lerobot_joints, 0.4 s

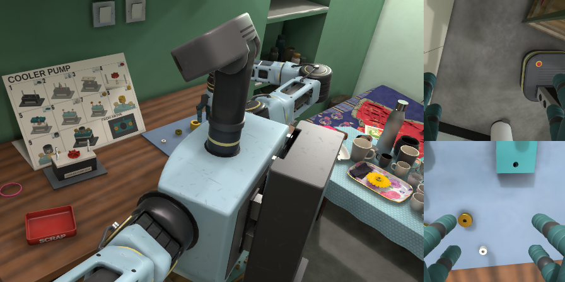R joints 69 116 -74 118 -84 83 31, 289 -507 117, 0 -1 -100, -89 46 0, 74, tips 19 -45 131, 19 45 131, -19 45 131, -19 -45 131. L joints 30 119 -27 112 -65 87 -83, 337 471 221, 0 0 -100, 0 -100 0, 112, tips 19 66 131, 19 -66 131, -19 -66 131, -19 66 131. Torso joints 642. Base. Camera -160 576 811, 32 -78 -55, -89 -44 11
{"right_j1.pos": 69.5, "right_j2.pos": 115.6, "right_j3.pos": -74.3, "right_j4.pos": 118.3, "right_j5.pos": -84.3, "right_j6.pos": 83.3, "right_j7.pos": 31.1, "right_grip.pos": 67, "right_thumb_x.pos": 18.5, "right_thumb_y.pos": -45.2, "right_thumb_z.pos": 130.9, "right_index_x.pos": 18.6, "right_index_y.pos": 45.3, "right_index_z.pos": 131.2, "right_middle_x.pos": -18.6, "right_middle_y.pos": 45.4, "right_middle_z.pos": 131.0, "right_ring_x.pos": -18.6, "right_ring_y.pos": -44.8, "right_ring_z.pos": 131.0, "left_j1.pos": 30.0, "left_j2.pos": 118.9, "left_j3.pos": -27.0, "left_j4.pos": 111.7, "left_j5.pos": -64.6, "left_j6.pos": 86.6, "left_j7.pos": -83.2, "left_grip.pos": 100, "left_thumb_x.pos": 18.6, "left_thumb_y.pos": 66.1, "left_thumb_z.pos": 131.0, "left_index_x.pos": 18.6, "left_index_y.pos": -66.1, "left_index_z.pos": 131.0, "left_middle_x.pos": -18.6, "left_middle_y.pos": -66.1, "left_middle_z.pos": 131.0, "left_ring_x.pos": -18.6, "left_ring_y.pos": 66.1, "left_ring_z.pos": 131.0, "t1.pos": 641.9, "forward.pos": 0.0, "left.pos": 0.0, "turn_left.pos": 0.0}

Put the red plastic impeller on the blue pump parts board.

{"right_j1.pos": 68.2, "right_j2.pos": 98.4, "right_j3.pos": -65.9, "right_j4.pos": 119.0, "right_j5.pos": -86.4, "right_j6.pos": 90.4, "right_j7.pos": 48.7, "right_grip.pos": 67, "right_thumb_x.pos": 18.5, "right_thumb_y.pos": -45.8, "right_thumb_z.pos": 130.9, "right_index_x.pos": 18.6, "right_index_y.pos": 45.4, "right_index_z.pos": 131.3, "right_middle_x.pos": -18.6, "right_middle_y.pos": 45.5, "right_middle_z.pos": 131.1, "right_ring_x.pos": -18.6, "right_ring_y.pos": -45.2, "right_ring_z.pos": 131.0, "left_j1.pos": 30.0, "left_j2.pos": 119.0, "left_j3.pos": -26.7, "left_j4.pos": 111.6, "left_j5.pos": -64.5, "left_j6.pos": 86.8, "left_j7.pos": -83.2, "left_grip.pos": 100, "left_thumb_x.pos": 18.6, "left_thumb_y.pos": 66.1, "left_thumb_z.pos": 131.0, "left_index_x.pos": 18.6, "left_index_y.pos": -66.2, "left_index_z.pos": 131.0, "left_middle_x.pos": -18.6, "left_middle_y.pos": -66.2, "left_middle_z.pos": 131.0, "left_ring_x.pos": -18.6, "left_ring_y.pos": 66.2, "left_ring_z.pos": 131.0, "t1.pos": 640.3, "forward.pos": 0.1, "left.pos": 0.0, "turn_left.pos": 0.0}
